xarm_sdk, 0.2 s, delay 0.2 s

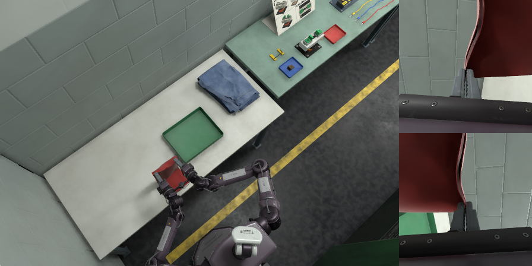R 657 -65 312, 98 9 -19, 19 1 98, 3. L 656 76 320, 98 -5 -20, -20 1 -98, 3. Base. Camera 145 190 2206, 28 -23 -93, -62 -78 1
right.set_servo_cartesian([657.1, -64.8, 312.2, 101.2, -0.3, 95.0])
right.set_gripper_position(21)
left.set_servo_cartesian([656.1, 75.8, 319.9, -101.3, 0.0, -93.1])
left.set_gripper_position(23)
base.move(0.0, 0.0, 0.0)

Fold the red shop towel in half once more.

right.set_servo_cartesian([692.9, -66.9, 281.4, 109.7, -0.6, 94.8])
left.set_servo_cartesian([692.3, 74.2, 289.1, -109.8, -0.8, -93.4])
left.set_gripper_position(46)
base.move(-0.1, 0.1, 0.0)
